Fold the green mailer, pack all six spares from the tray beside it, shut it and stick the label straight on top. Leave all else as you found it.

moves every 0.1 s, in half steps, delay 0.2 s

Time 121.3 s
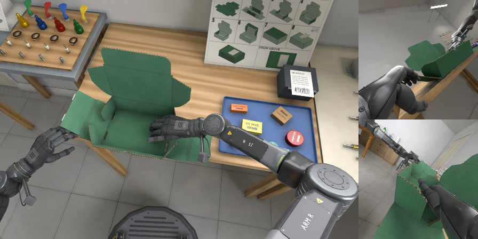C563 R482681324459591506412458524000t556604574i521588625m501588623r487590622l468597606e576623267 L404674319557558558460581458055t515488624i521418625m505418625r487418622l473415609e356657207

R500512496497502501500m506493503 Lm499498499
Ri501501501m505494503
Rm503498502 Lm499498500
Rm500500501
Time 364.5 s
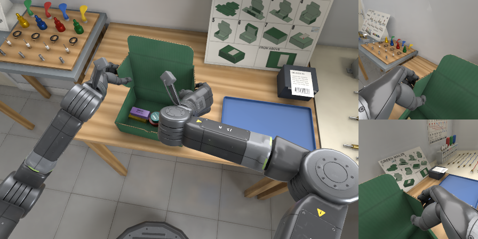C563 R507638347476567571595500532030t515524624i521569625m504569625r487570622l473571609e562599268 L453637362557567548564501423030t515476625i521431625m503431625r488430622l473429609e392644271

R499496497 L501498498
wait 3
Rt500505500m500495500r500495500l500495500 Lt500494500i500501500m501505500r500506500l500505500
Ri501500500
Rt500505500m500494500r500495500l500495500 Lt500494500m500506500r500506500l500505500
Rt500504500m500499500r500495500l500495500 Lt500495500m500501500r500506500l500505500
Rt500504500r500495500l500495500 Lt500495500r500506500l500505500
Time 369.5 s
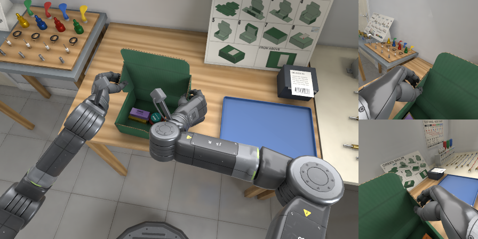C563 R503640341480560577595494529001t517549622i521568625m504563626r488556620l473561609e559610268 L454640355557561555565507425002t516451622i520432625m504437625r488444621l473439609e390651264

R482524479504494500500t498511494i499487497m501491496e498536492 L510526473505506496500
R484526480506494499500 L509528475505506496500t498490495m500509497r500499500
R486528481504496500500e498540489 L509530475504506498500
R488526482504496500500 L511528479504506498500
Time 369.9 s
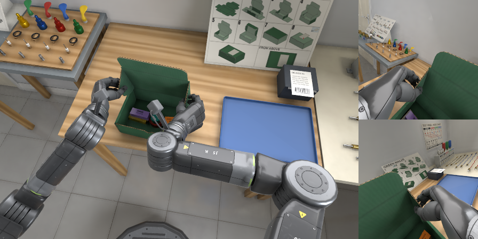C563 R501643338481556580595491529002t517549622i521568625m504563626r488556620l473561609e559615267 L453642351558557558565510425002t516451622i520431625m504436626r488443621l473439609e388655259

R488526485503494499500e499534487 L512526482
R489522488 L511522486499506497500t499490496r500501500
R489518491499496502500e498528489 L512518489498506499500
R491514496499496502500t499510495i499486496m500490496 L513514494
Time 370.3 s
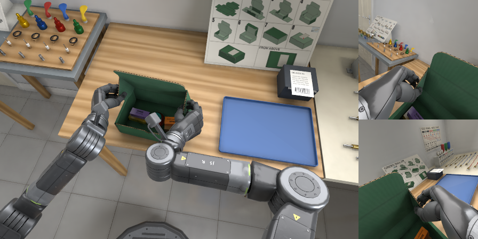C563 R501646335481553583595489529002t516549622i521568625m504564626r488556620l473561609e559621265 L452645348559554560566512426003t515452622i520431625m503437626r488443621l473439609e386658255

hold
L514510497
hold
hold
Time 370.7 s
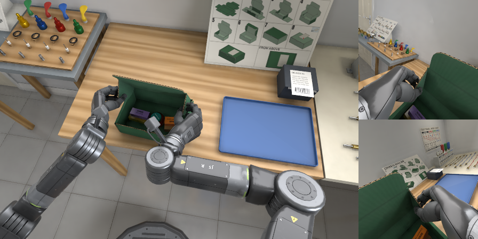C563 R500646334482552583595488528002t516548622i520568625m504563626r488556620l473561609e558623264 L452646347559554561566513426003t515452622i520431625m503437626r488444621l473439609e386659254

R491512496 L513514494498506499500
R488518492500496500500e497522493 L513518491501506498500
R486524489504496500500 L511526486504506498500
R484528487507494500500e494538484 L511530483505506496500e488512478
R485530486507494500500 L511530483507506497500
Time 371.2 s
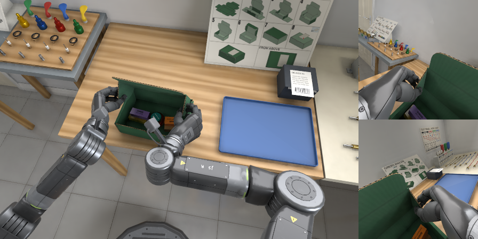C563 R500647333482551584595487528002t516548622i520568625m504563626r488556620l473561609e558626263 L452647346559552562566514426003t515452622i520431625m503437626r488444621l473439609e385660252

R487528487506494499500i500487497e495534482 L511528486507506497500
R488524490504494498500 L512524489504506498500
R490520493503494499500e497526486 L513520491501506498500
R491514496 L512514496
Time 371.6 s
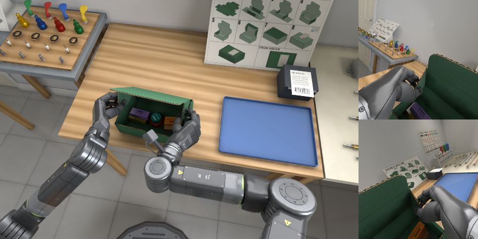C563 R499651331483546587595484527003t516548622i520568625m504563626r488556620l473561609e557632260 L451651344560547565566518427003t515452622i520431625m503437626r488444621l473439609e383663247

hold
L513508499
hold
hold
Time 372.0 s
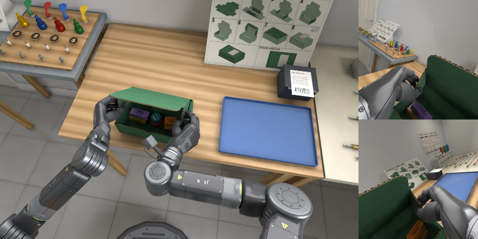C563 R499652331483544588595483527003t516548622i520569625m504563626r488556620l473561609e557634259 L451652343560545566566519428003t515452622i520430625m503437626r488444621l473439609e383663246

R500500493497498501500t500505498i500493499m500495498e503512488 L508506498t499492496m501508496r500499500
R508494488500500500500t501500500i500499500m500499500e507520478 L503504499t499493497i500514497
R509492489t500499500i500501500m500501500r500501500l500501500e507522478 L500504500t499494497i500513497
Rt500498500i500502500m500502500r500502500l500502500 L498504499i500513497
R505496496497494501500t500498500i500503500m500503500r500503500l500503500e513510484 L499504497i500512497m500506498
R510494495494488498500t500497500i500503500m500503500r500504500l500504500 Li500511497m500505498
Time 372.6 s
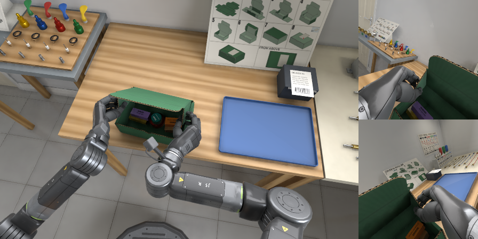C563 R500652329483544588595483527005t516547622i520570625m504564626r488557620l473561609e557637256 L451652344561546565565518426002t515453622i521433625m504439625r488443621l473439609e382663246

R518492490488482497500t499484502i500509500m500508500r500510501l500509500e539498466 Li499510497
R522488488486478496500t499475502i500513500m500512499r500514501l500512500e547494461
R525484487484474495500t499467501i501516500m500515499r500517501l500515500 Li499509498
R524480492483472494500t499473500i501517500m500516500r500519501l500518500 Lt500493498
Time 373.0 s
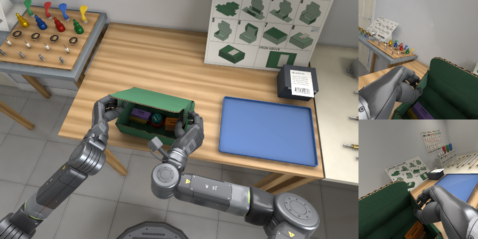C563 R502651328476549584592483536022t516537623i520577625m504570626r487565621l473569609e563637250 L451652344561546564565517426002t515454622i521434625m504440624r488443621l473439609e381663246

R525474497482470491500t500479500i500517500m500517500r500516501l500518498 L501502498
R526474500482472488500t500483500i500515498m500517500r500519500l500516496
R526468500483472486500t500484500m500517500r500518499l500511495
R523464501483472486500t500487499m500512500r500516499l500508496
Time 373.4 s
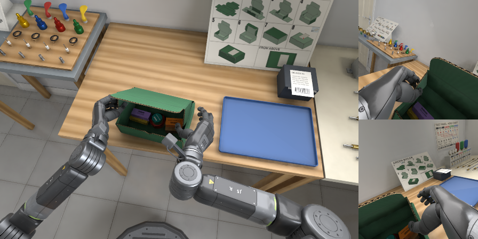C563 R506648327464560572582484554077t515504624i521601626m504591625r487587622l473592608e574628245 L451652344561546564565517426002t515454623i521434625m504440624r488443621l473439609e381663246

R519458500481472485500l499507497
R513454501481472485500r500504500l499506497
R507446504483474482500l499505498
R503440509486476481500e507446514
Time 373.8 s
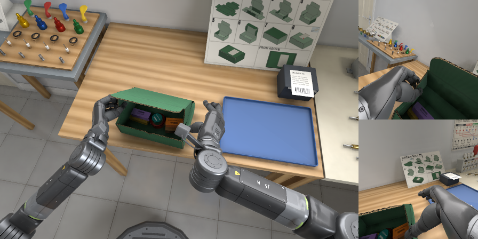C563 R510641326458572556569485571096t515489623i521602626m504606625r487606622l473601604e581618242 L451652344561546564565518426002t515454623i521434625m504439624r488443621l473439609e381663246

R499428516486478477500
R499426521486478477500
R496428524486478477500
R491436525487478475500 Lt500493497m501503499
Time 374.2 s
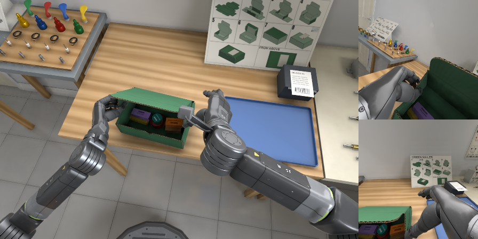C563 R511629328461582541555485582096t515488623i521602626m504606625r487607622l472603603e581608246 L451652344561546564565518426002t515454623i521434625m504439624r488443621l473439609e381663247

R469444525488482471500
R443450530490486467500e436454578
R419464533493488467500
R405474536495490468500
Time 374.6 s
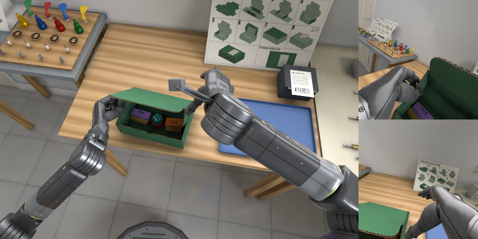C563 R508618333471591529540484590096t515488623i521602626m504606625r487607622l472603603e574599257 L451652344561546564565518426002t515454623i521434625m504439625r488443621l473439609e381663246

R397488534495492468500
R398498529496496469500e391456565
R411508524498498473500
R427512517501500477500
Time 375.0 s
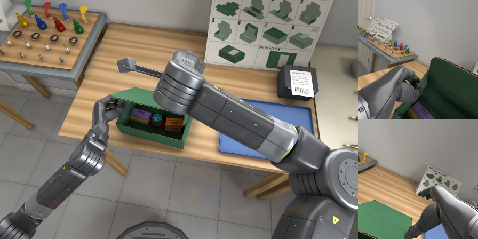C563 R491614340490597522530482594096t515488623i521602626m504606625r487607622l472603603e554592273 L451652344561546564565517426002t515454623i521435625m504440625r488443621l473439609e382663247

R450520511501500484500
R467522507499500490500
R486516503 L501502498
R496506500
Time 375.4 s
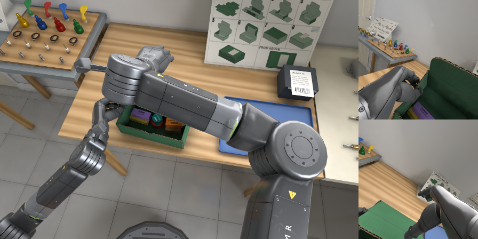C563 R478617344505598521527478594096t515488623i521602626m504606625r487607622l472603603e540589279 L451652344561546564565517426002t516454623i521435625m504440625r488443621l473439609e382663246

hold
hold
hold
hold
R501498498
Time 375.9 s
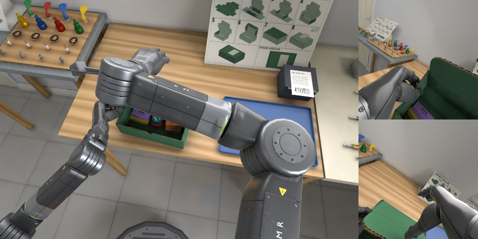C563 R477619345505598521527479594096t515488623i521602626m504606625r487607622l472603603e539590279 L451652344561546564565517426002t516454623i521435625m504440625r488443621l473440609e382663246

hold
Lt500492497i500509497l500501500
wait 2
R505500492500502500500 L499500497t500496499i500505499m500501500
R509500487500504500500 L497498498500500500500t499500500i499500500m499500500l500499500
R508500488500504500500 L497496498t500501500i500499500m500499500r500499500l500498500
L497496498t500502500i500499500m500498500r500498500l500497500
L493496496499506502500t500502500i500498500m501497500r500497500l500497500
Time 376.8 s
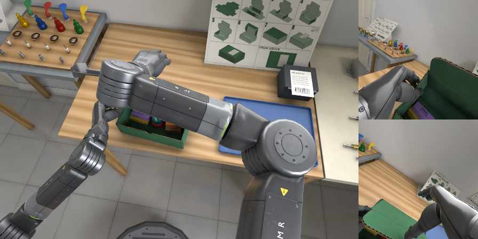C563 R478619343506598521529478593096t515488623i521602626m504606625r487607622l472603603e540590279 L451652343561546564565517426004t516455623i521434625m504439625r488443621l473439609e381663246

L488494492496512502500t500502500i500497500m500496500r500496500l500497500
Rt500499500 L485494490492518505500t499515500i500492500m500491500r500491500l500492500
L480494490490522505500t498526499i500487500m500486500r500486501l500487500
L477494495488528507500t499533498i500483500m500484500r500488501l500487500
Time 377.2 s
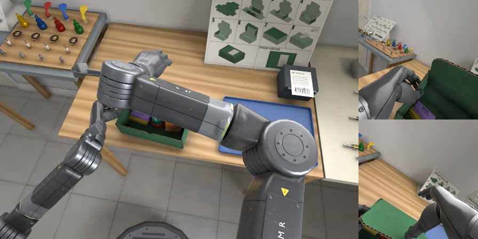C563 R478619343506598521529479593096t515488623i521602626m504606625r487607622l472603603e540590279 L449652342564549559559516421015t516461624i521429625m504434625r488437621l473434609e377661247

L477494499488532507500t500523500i500484500m500484501r500484500l500484500
L479496503488532507500t500510501i500491500m500491501r500488500
L481498504488532507500t500501501i500498500m500497500e437436524
L484498506488532507500i500502500m500501500
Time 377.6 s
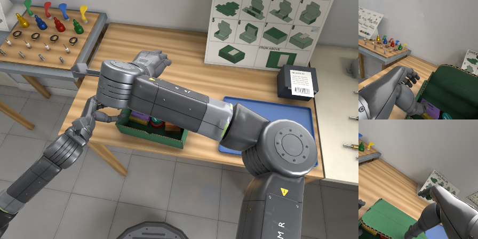C563 R478619343506598521529479593096t515488623i521602626m504606625r487607622l472603603e540590279 L445652342572556541542512410065t515492624i521410625m504415626r487418622l473414610e364652250

L486498507488532507500i500504500
L493500507490532508500i500504500
L497500512492532509500i500503500
L500502514492532509500i500502500
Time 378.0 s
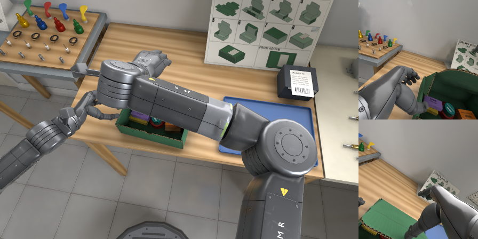C563 R478619343506598521529479593096t515488623i521602626m504606625r487607622l472603603e540590279 L443652343576562521521507403061t515491624i521414625m504416626r487416622l473413609e355640255

L500504519492532509500
L499506523492532509500
Rt501499500 L502508527492532509500
L513510528495530508500
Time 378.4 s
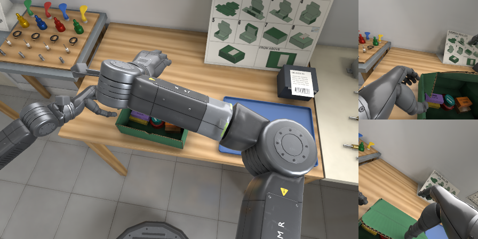C563 R478619343506598521529479593096t515488623i521602626m504606625r487607622l472603603e540590279 L442654346574567501499502400060t515491624i521416625m504416626r487416622l473413609e354630262

L524514525497526505500
L526516519500520504500
L521512511500514504500
L514506504501508503500
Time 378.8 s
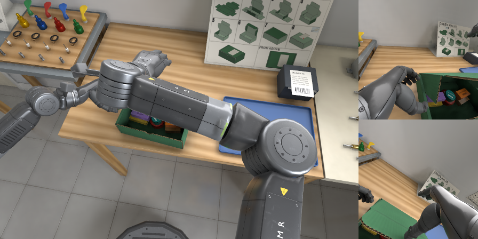C563 R478619343506598520529479593096t516488623i521602626m504606625r487607622l472603603e540590279 L445657351570570486481499402060t515491624i521416625m504416626r487416622l473413609e361628269

hold
L501498498
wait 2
Rt500499500 L504502498497498501500
L507506497494498501500
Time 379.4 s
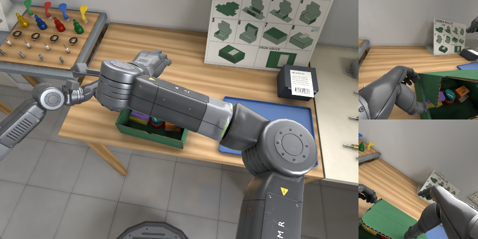C563 R478619343506598521529479593096t516488623i521602626m504606625r487607622l472603603e540590279 L447658352569571483478499402060t515491624i521416625m504416626r487416622l473413609e364628271

R500504493 L507508497e506494506
R497508486t499499500 L503510499
R495516478503500499500 L501512498
R493522474t499498499e503508499 L502514497
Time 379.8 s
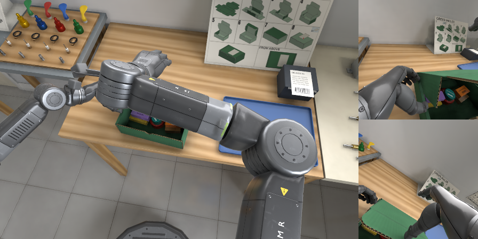C563 R478620343506598521529479593096t516488623i521602626m504606625r487607622l472603603e540590279 L448659352569570482479496402061t516491624i521416625m504416626r487416622l473413609e364627271

R494528472 L505514496t497498501
R494528472503500499500 L505514496t495498501
R495530471
R495532471503500499500t501498500 Lt493497500
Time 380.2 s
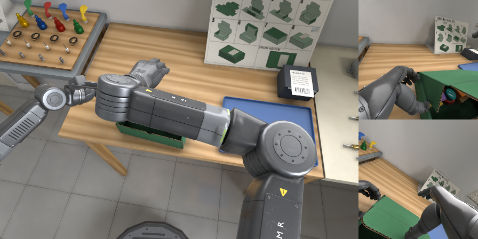C563 R476624338506597522529477593096t514488623i521602626m504606625r487607622l472603603e541592279 L447660352569570482479496402061t519492624i521416625m504416626r487416622l473413609e365628271

R495532471503500499500 L506514494t494499500i500501500r500501500l500502500
R493534470504500498500 Lt495495500i500503500m500502500r500506500l500506500
R492538471504500498500t501494498 Lt496490499i500505500m500503499
R493540474t500494498e494516501 Lt496487499i500506500m500503499
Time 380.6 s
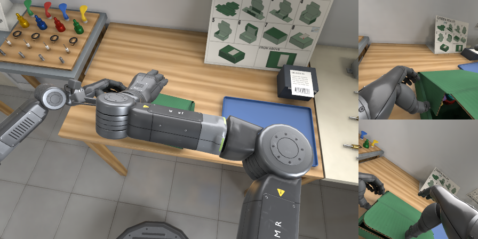C563 R475630333506597524529475593096t515491624i521602626m504606625r487607622l472603603e541596279 L447660352569570482479496402062t520493625i521416625m504416626r487416622l473415610e365628271

R495540478504500498500t500495498 Lt496489500
R497540479506500499500 Lt496492500i499503500
R496540481 Lt495495500i499501500m500499501
R498540482504500500500t500502501 Lt495495500i500499500m500498501r500494500l500494500
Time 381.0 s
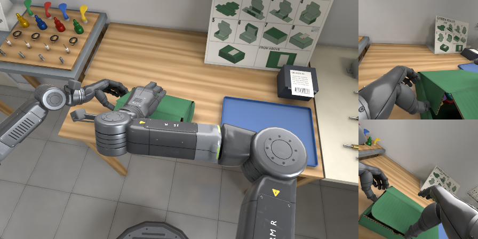C563 R473638328508596526528473592096t515486622i521602626m504606625r487607622l472603603e540600279 L447660352569570482479496402057t520491625i521419625m504419625r488421622l473419609e365628271

R496542483503500499500t500503502i500504499 Lt495496499
R499544487504500498500t500503501 Lt495497500i500498500
R499544490504500498500i501503499
R499546490504500498500e496520500 Li500501500m500502500r500507500l500505500
